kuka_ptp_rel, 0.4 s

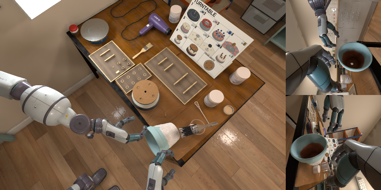R joints 66 64 -89 137 -29 -56 45, 562 -152 931, 76 -20 -62, 50 79 35, 58, tips 22 19 153, 33 97 154, 9 97 154. L joints 63 62 -83 131 -34 -26 35, 572 74 935, 85 -14 -50, -2 95 -31, 64, tips 22 -16 153, 34 -101 155, 9 -99 155. Torso joints 508. Base. Camera 513 -40 1695, 22 26 -94, 73 -68 -1

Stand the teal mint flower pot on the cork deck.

R: PTP_REL {A1 -4.04, A2 -1.08, A3 -4.06, A4 -1.23, A5 -13.33, A6 0.58, A7 -6.39}
R: GRIP(52.4)
R: SET_thumb({thumb_x -0.7, thumb_y -5.3, thumb_z 0.8})
R: SET_index({index_x 0.0, index_y 1.7, index_z 0.0})
R: SET_middle({middle_x 0.0, middle_y 1.6, middle_z 0.9})
L: PTP_REL {A1 -10.24, A2 -1.41, A3 7.65, A4 -5.52, A5 -22.67, A6 11.29, A7 6.03}
L: GRIP(52.8)
L: SET_thumb({thumb_x 0.0, thumb_y -6.3, thumb_z -1.0})
L: SET_index({index_x 0.0, index_y 4.0, index_z -1.0})
L: SET_middle({middle_x 0.0, middle_y 3.9, middle_z -1.0})
